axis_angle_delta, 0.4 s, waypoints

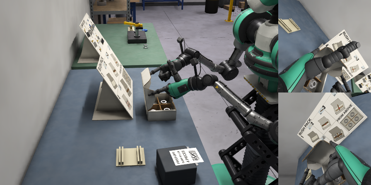R 514 -50 172, 41 89 -20, 80 -46 -39, 87, tips 15 -12 123, 26 145 96, 5 36 72, -10 40 66, -22 39 60. L 513 10 170, 39 -90 -20, -81 -43 39, 57, tips 123 -19 41, 26 -145 95, 6 -36 72, -9 -33 67, -20 -34 62. Base. Camera 712 1135 717, -6 -88 -47, -100 8 -1

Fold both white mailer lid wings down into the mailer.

right position: -1.0 -0.5 0.3; rotation: 0.46 0.03 0.89 9.7; gripper: 8.9; thumb: 0.0 0.0 0.0; index: 0.1 0.5 -0.6; middle: 0.0 0.0 0.1; ring: 0.0 0.0 0.0; little: 0.0 0.0 0.0
left position: -1.1 0.3 0.3; rotation: -0.39 0.02 -0.92 9.9; gripper: 5.7; thumb: 0.0 0.0 -0.1; index: 0.2 -0.2 -0.3; middle: 0.0 0.1 0.0; ring: 0.1 0.1 0.0; little: 0.0 0.0 0.1
base: 0.0 0.0 0.0
